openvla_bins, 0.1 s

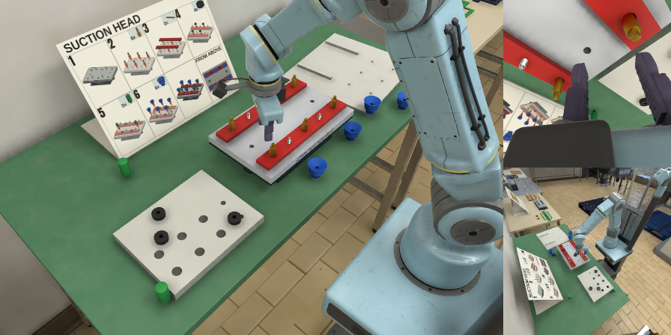R 25 -102 936, -1 68 73, 22 72 -66, 42. Base. Camera 769, 0 -68 -73

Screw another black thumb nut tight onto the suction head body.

122 140 117 128 103 102 144 128 128 128
